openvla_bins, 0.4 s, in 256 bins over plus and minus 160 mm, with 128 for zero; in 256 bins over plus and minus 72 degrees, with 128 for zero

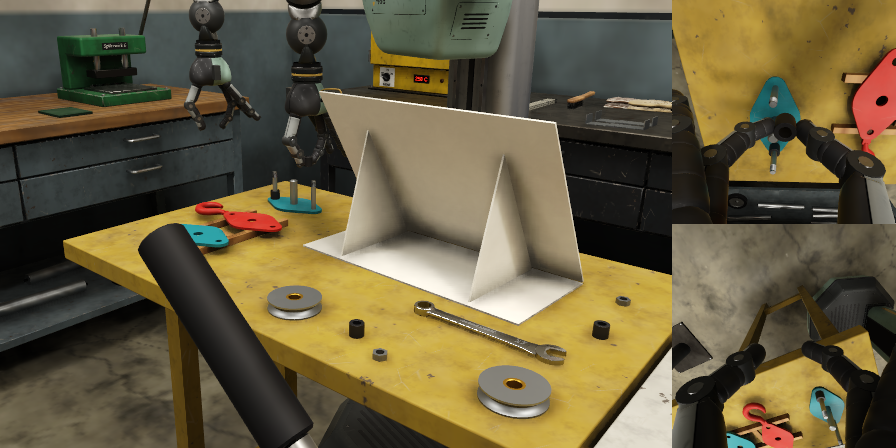R -283 -234 1501, -1 95 32, 89 -14 44, 32, tips 0 -26 145, 23 100 131, 0 24 147, -23 100 132. L -56 -132 1290, -1 95 32, -69 23 -69, 16, tips 0 19 144, 23 -88 140, 0 -15 146, -23 -87 141. Base. Camera 1263, 0 -95 -32

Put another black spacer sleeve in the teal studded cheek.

128 128 128 128 128 128 65 128 128 128 128 128 128 128 128 128 128 128 128 136 134 138 128 128 128 3 128 128 128 128 128 128 128 128 128 128 128 128 128 128 128
